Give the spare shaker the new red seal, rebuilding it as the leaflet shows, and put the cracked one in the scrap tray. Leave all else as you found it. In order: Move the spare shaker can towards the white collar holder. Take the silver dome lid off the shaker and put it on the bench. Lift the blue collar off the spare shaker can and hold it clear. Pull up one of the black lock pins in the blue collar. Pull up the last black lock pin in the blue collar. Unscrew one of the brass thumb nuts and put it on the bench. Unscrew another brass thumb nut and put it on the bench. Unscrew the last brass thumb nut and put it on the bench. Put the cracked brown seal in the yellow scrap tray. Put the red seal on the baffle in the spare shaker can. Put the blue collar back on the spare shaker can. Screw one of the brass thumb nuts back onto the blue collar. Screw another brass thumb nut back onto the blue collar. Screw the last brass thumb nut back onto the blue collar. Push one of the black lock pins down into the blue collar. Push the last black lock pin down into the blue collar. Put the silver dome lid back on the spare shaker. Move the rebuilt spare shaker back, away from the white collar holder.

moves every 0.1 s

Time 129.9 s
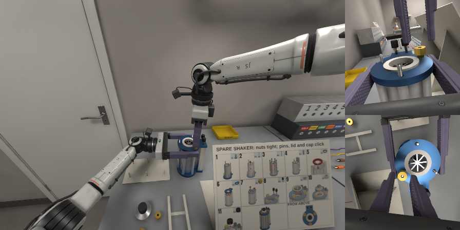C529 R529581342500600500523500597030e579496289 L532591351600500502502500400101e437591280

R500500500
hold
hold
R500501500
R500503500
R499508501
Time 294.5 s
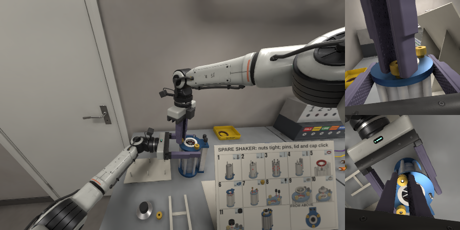C529 R514586351500600500563500578020e563504295 L533591351600500501501501400101e438590280

R501501500499519500514e472481486
R501500501500511500509
hold
hold
hold
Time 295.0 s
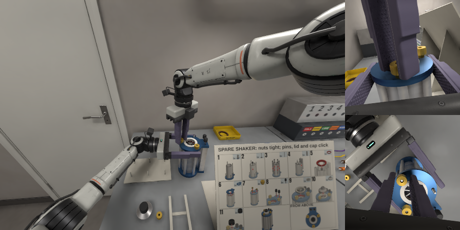C529 R515586351499600500573501568029e556499291 L533591351600500501501501400101e438590280

hold
R499501500500495499500
R499501499500475499500e512509507
R499501499500456500500e524517513
R501500501500448501500e523517512
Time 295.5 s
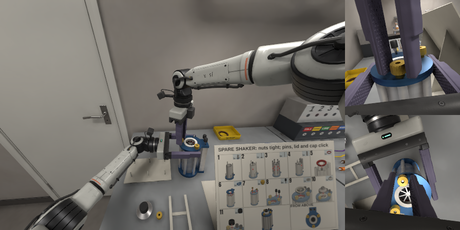C529 R514586351500600500534500594029e561503294 L533591351600500501501501400101e438590280

R501500501500446500500e516516509
R500500500500446500500
R500500500500446500500
R500500501500446500500
R499501500500446500500
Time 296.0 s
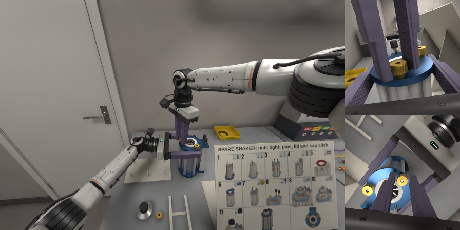C529 R514586351500600500436500577029e567510298 L533591351600500501501501400101e438590280

R500500500500446500500
R500500500500446500500
R500500500500446500500
R500500500500446500500
R500500500500446500500
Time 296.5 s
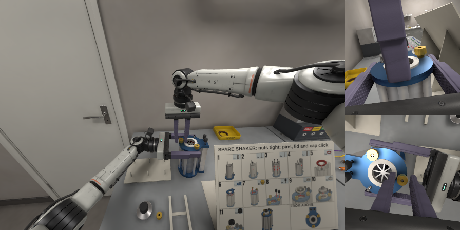C529 R514586351500600500401500483029e569514300 L533591351600500501501501400101e438590280

R500501500500446500500
R500501501500446500500e502504501
R500500501500446500500
R500500500499446500500
R500500500499446500500
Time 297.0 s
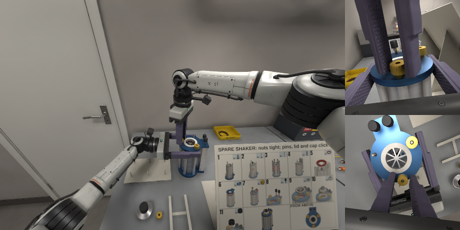C529 R514586351500600500465500406029e570517301 L533591351600500501501501400101e438590280

R500500500500446500500
R501500500500446500500
R500501500500446500500
R500501501500446500500e500502501
R500500500500446500500
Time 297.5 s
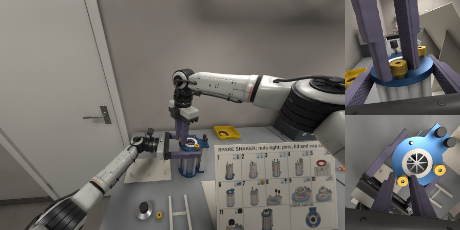C529 R514586351500600500563500423029e571520301 L533591351600500501501501400101e438590280

R500500500500446500500
R500501500500446500500
R500500500500452500500
R500499500500472500500
R500500500500491499500
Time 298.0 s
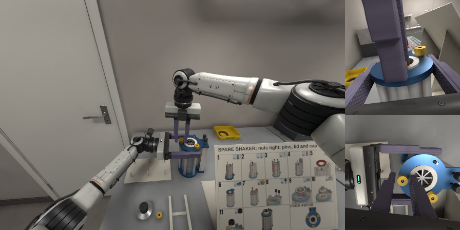C529 R514586351500600500599500489029e572522302 L533591351600500501501501400101e438590280

hold
R500501500500500500500
hold
R500500500500500500481
R500500501
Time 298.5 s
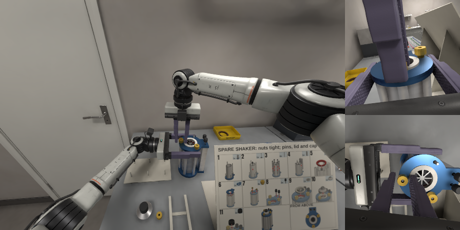C529 R514586351500600500599500490025e572522302 L533591351600500501501501400101e438590280

R501500501
hold
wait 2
R500500501500506500500
R500500501500526500500
R500500501500545500500
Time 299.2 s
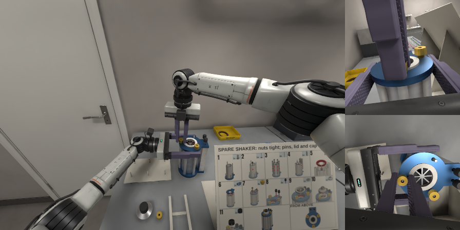C529 R514586351500600500596500472020e571522302 L533591351600500501501501400101e438590280

R500500501500552500500
R500500501500554501500e500493498
R500500501500554501500
R500500501500554500500
R500500501500554500500
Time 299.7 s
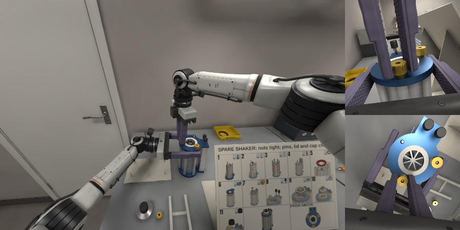C529 R515586351500600500526500404020e571519301 L533591351600500501501501400101e438590280

R500500501500554500500
R500500501500554500500
R500500501500554500500e498491497
R500500501500554500500
R500500501500554500500
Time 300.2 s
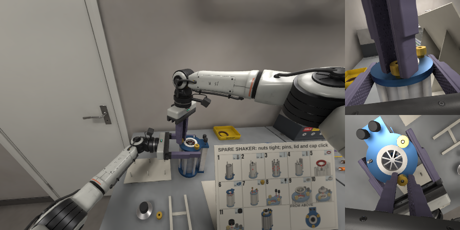C529 R515586351500600500430500428020e570516300 L533591351600500501501500400101e438590280

R500500501500554500500
R500500501500554500500
R500500501500554500500
R501500501500554500500
R501500501500555500500
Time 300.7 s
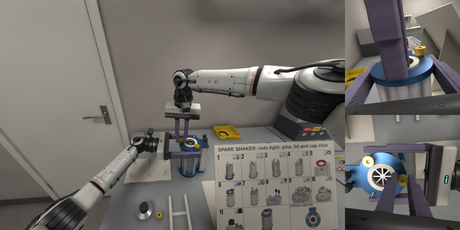C529 R515586351500600500403500523020e569513299 L533591351600500501501500400101e438590280

R501500500500555500500e494490497
R500500500500555500500
R500500500500554499500
R499500500500554500500
R500500500500555500500
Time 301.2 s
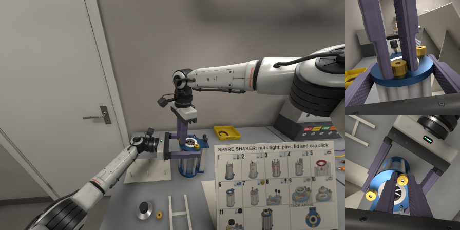C529 R515586351500600500471500596021e567508297 L533591351600500501501500400101e438590280

R500500500500555500500
R500500500500552500500
R500499501500541500500
R500500501500530500500
R500500500500526500500e491491495
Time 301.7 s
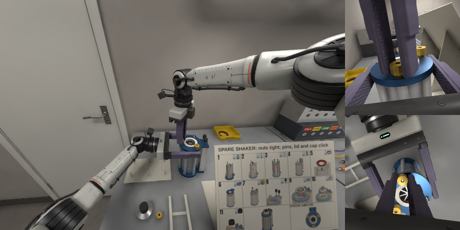C529 R515586351500600500551500586021e564506296 L533591351600500501501500400101e438590280

R500500499500525500500e476479487
R500500501500518500500e475481486
hold
R500500501501502500500
hold
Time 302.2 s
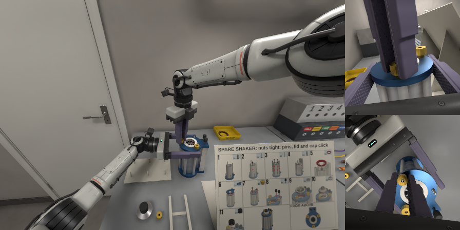C529 R515586351500600500571500570020e556499291 L533591351600500501501500400101e438590280

R500500501500500500500
hold
hold
R500500501500500500514
R500500501500500500510
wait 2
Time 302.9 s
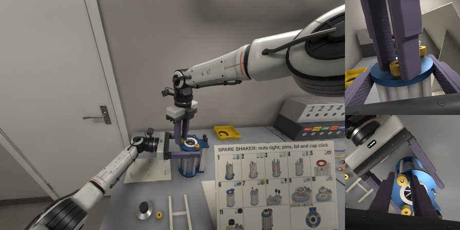C529 R515586351500600500572500570034e556499292 L533591351600500501501500400101e438590280

hold
hold
hold
hold
R500496499500499500500
R500490498500497500500
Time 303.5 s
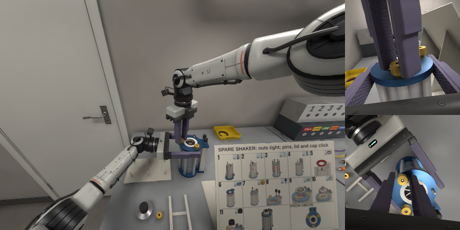C529 R514585351500600500571500571030e556499291 L533591351600500501501500400101e438590280

R498484495500489500500e508496498
R496480490500478500504
R493479483500465500500
R490480477500456500500e515493497
R489484474500451499500e516496498
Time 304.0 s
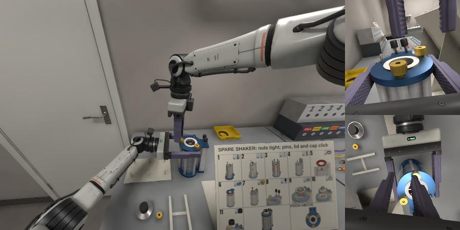C529 R511574342500600500518500598034e562495289 L533591351600500501501500400101e438590281

R489488473500449500500e512495497
R487493470499449500500
R487499469499449500500
R488507470499449500500
R488513471499449500500
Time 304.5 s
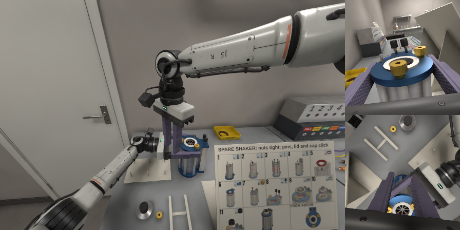C529 R504574325500600500427500568034e568494288 L533591351600500501501500400101e438590280

R489517474500449500500
R489521476500449500500
R490525478499449500500
R492527480499449500500
R493528482499449500500e499517510
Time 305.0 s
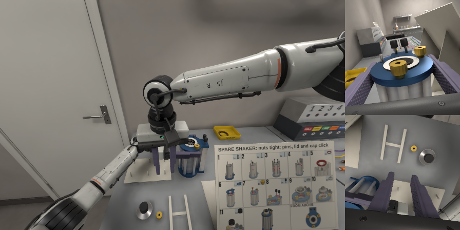C529 R499587312501600500403501476034e570502294 L533591351600500501501500400101e438590280

R493529484500449500500e497517510
R494530485500449500500e497521511
R494531486499449501500e497523511
R494532487499449500500
R495532488500449500500
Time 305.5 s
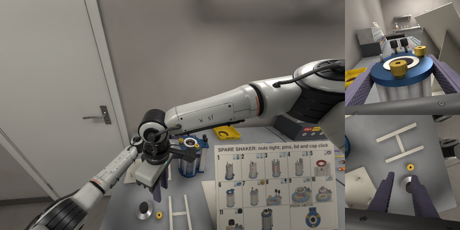C529 R496604305501600500467500406034e567513299 L533591351600500501501500400101e438590280

R495532488500449500500
R496532490500452500500
R497531492500460500500
R498528494500470501500
R499521496500483501500
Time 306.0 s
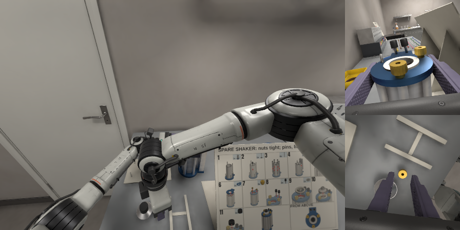C529 R494621300500600500540500409034e564526303 L533591351600500501501500400101e438590280

R499514499500494500500
R499506500
Re498497499
R501500500500500500500
hold
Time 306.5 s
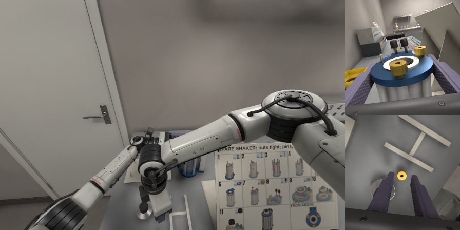C529 R494623300500600500543500410034e563527303 L533591351600500501501500400101e438590280

hold
R500502501
R500504501
R500510501
R499514500
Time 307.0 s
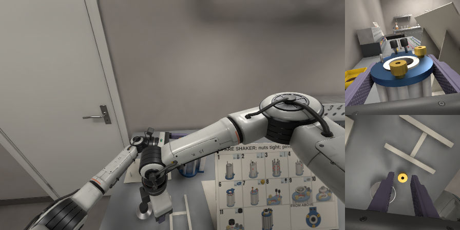C529 R494626300500600500543500410034e563528303 L533591351600500501501500400101e438590280

R499515500
R500512500
R501507500
hold
hold
R500500500500500500479
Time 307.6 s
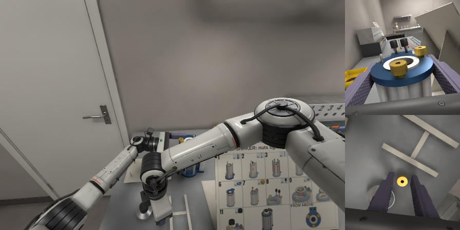C529 R494630300500600500543500410034e562531304 L533591351600500501501500400101e438590280

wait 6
R500500500500500500490
hold
hold
hold
hold
hold
R500495500
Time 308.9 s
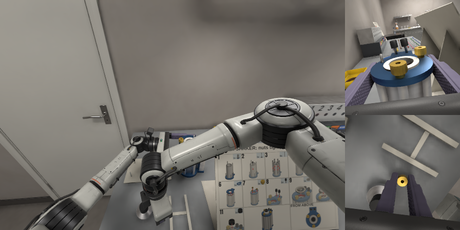C529 R494630300500600500543500410020e562531304 L533591351600500501501500400101e438590280

R500488500500499500500
R502476497499495500500
R505465492499491500500
R508454488500486500500
R511447487500483500500
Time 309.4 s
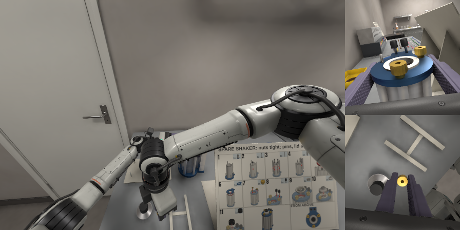C529 R496614297500600500555501416020e567522302 L533591351600500501501500400101e438590280

R513444488499481500500
R515445492499480499500e521473490
R518447501499480499500
R521451512499480499500
R524460525499480499500
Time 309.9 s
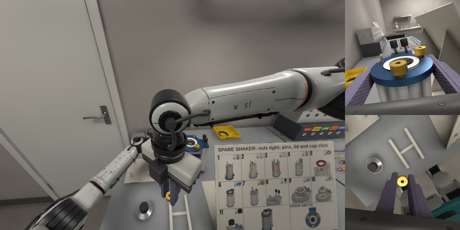C529 R505585296499600500582500443020e580511297 L533591351600500501501500400101e438590280

R525469538500480500500
R524480547500480500500
R523489553500480499500
R522496556501480499500e503508502
R521499557501480500500e499508503
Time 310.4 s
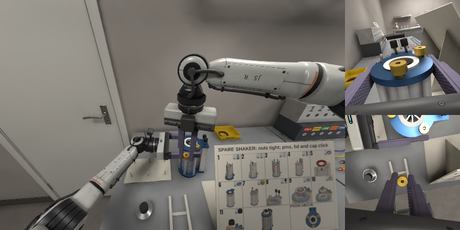C529 R518575321500600499598500478020e588514296 L533591351600500501501500400101e438590280

R520501558501480500500e494510505
R520503558502480499500e488510507
R519505556502481499500e483509508
R517506553501482500500
R513510542501486500500
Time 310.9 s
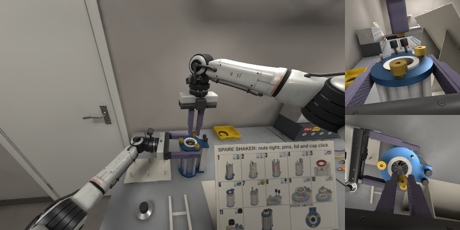C529 R528576352499600498599501516020e580520300 L533591351600500501501500400101e438590280

R509513529502491499500
R504512516502495499500
R501510506
hold
hold
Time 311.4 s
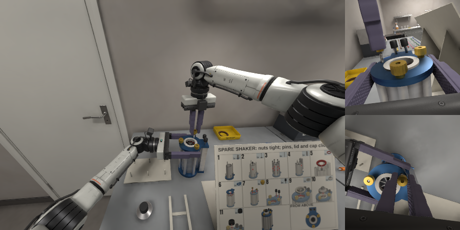C529 R530581360500600499597500525020e577523302 L533591351600500501501500400101e438590280

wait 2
R499500500
R499502500
R499504500
R500505500
R501505501
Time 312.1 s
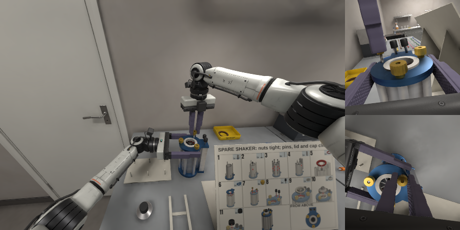C529 R530582360500600499597500524020e577524302 L533591351600500501501500400101e438590280

R500505501
R500505500
R500506500
R500506500
R500504500
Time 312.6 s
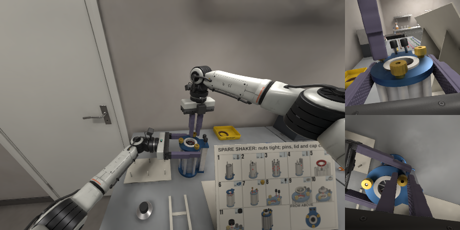C529 R530585360500600499597500524020e577525302 L533591351600500501501500400101e438590280

hold
hold
R500501500500523500500
R500501500500546500500
R500501500500553500500
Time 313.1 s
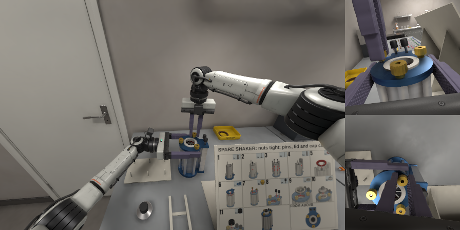C529 R530585360500600500598500480020e577525302 L533591351600500501501500400101e438590280

R500501500500554500500
R499501500500554500500
R499501501500554500500
R499501501500554500500e498495499
R499501501500554500500
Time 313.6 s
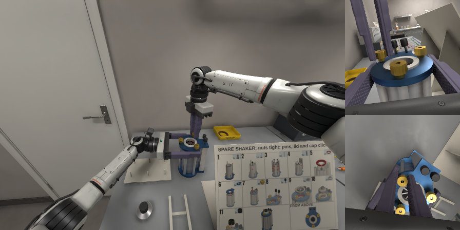C529 R530585360500600500532500405020e577523302 L533591351600500501501500400101e438590281

R499501501500554500500
R499501501500554500500
R499502501499554500500
R499502501499554500500
R499501502500554500500
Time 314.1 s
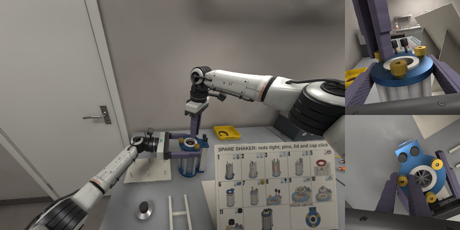C529 R530585360500600499434499425020e577522302 L533591351600500501501500400101e438590281

R499502502500554500500e498494499
R499502502500555500500
R499502502500555500500
R499502502500554500500
R500502502500554500500
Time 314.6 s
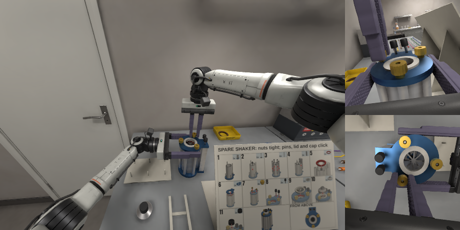C529 R530586360499600500402500520020e577519301 L533591351600500501501500400101e438590281

R500502502500554500500
R500502502500554500500
R500502502500554500500
R500502502499554499500
R500502502499554500500e495493498
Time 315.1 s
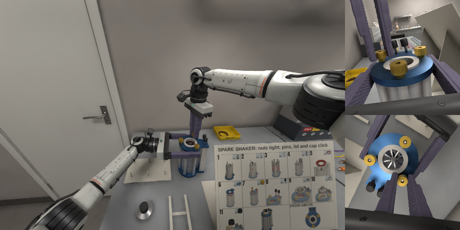C529 R530586360500600499467500594020e576517300 L533591351600500501501500400101e438590281

R501502502500555500500
R501502501500555499500
R501502501500551499500
R501502501500538500500
R501502501500525500500
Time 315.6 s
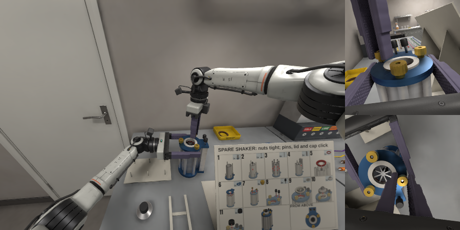C529 R530586360499600500552500585020e575514299 L533591351600500501501500400101e438590280

R501502501499519500500
R500502500499517500500
R500502500499517499500e488486494
R500503499499516499515e474472489
R500502500500511500509e478478491
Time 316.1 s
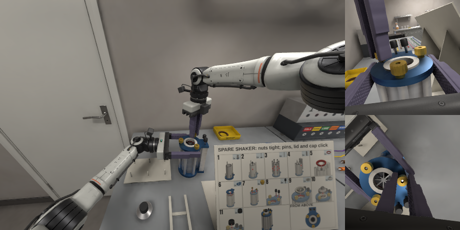C529 R530586360499600500576501565022e569507297 L533591351600500501501500400101e438590280

hold
R501500501500501499500
hold
hold
R501500500500498500500
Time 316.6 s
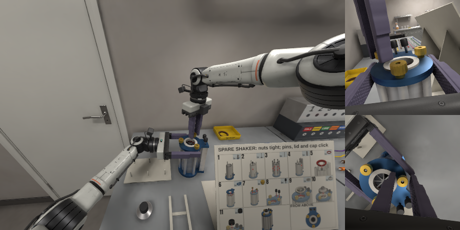C529 R530586360500600500577500563029e566505296 L533591351600500501501500400101e438590280

R500500500500481500500e509507504
R500500501500459500500e515514506
R501500501500448500500
R500500500500446500500e511513504
R500500500500446501500
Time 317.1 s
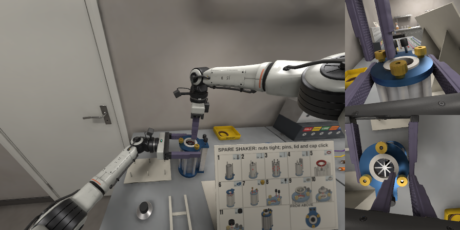C529 R530586360500600499505501600029e572511298 L533591351600500501501500400101e438590280

R500501501500446501500
R500500501501447500500
R500500500501446500500
R500500500500446500500
R500500500500446500500
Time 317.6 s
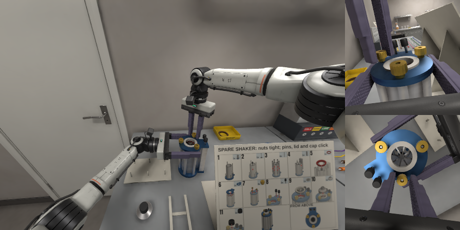C529 R530586360500600500417500555029e575515300 L533591351600500501501500400101e438590280

R500501500500446500500
R500500500500446500500
R500500500500446501500
R500500500500446501500
R500500500500446500500
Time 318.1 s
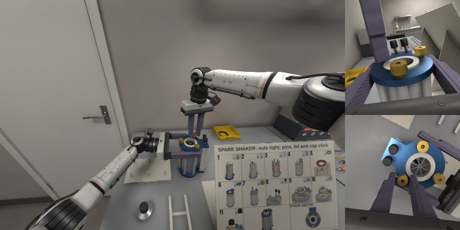C529 R530586360500600499411499455029e576518301 L533591351600500501501500400101e438590280

R500501501501446500500e501501500
R500501501500446500500
R500500500500446500500
R500500500500446500500
R500500500500446500500
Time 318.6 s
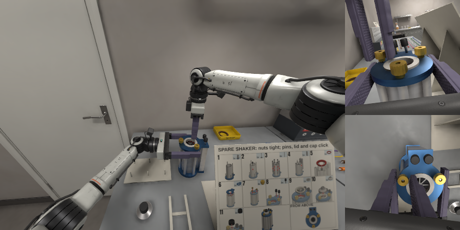C529 R530586360500600500494500400029e576520301 L533591351600500501501500400101e438590280

R500500500500446500500
R500501500500446501500
R500501500500446500500
R500500500500446500500
R499500500500446500500
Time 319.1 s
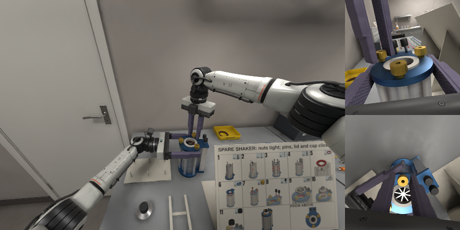C529 R530586360499600500583500444029e577523302 L533591351600500501501500400101e438590280

R500500501500446500500e499500500
R500500500500446500500
R500500500500447500500
R501501500500465500500
R500500500500487500500
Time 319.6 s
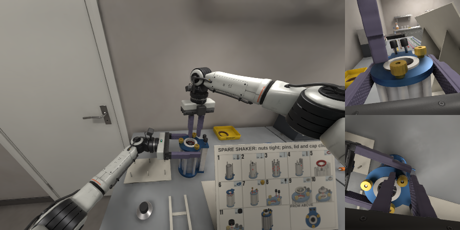C529 R530586360500600500597501524029e578524302 L533591351600500501501500400101e438590280

R500500500
hold
R500500501500500500484
R500499500
hold
R500499500
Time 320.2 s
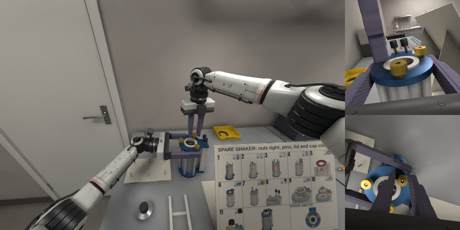C529 R530586360500600500597501525022e577524302 L533591351600500501501500400101e438590280

R500499500500502500500
R500500500500519500500
R500500500500541500500
R500500500500552500500
R500500500500554500490
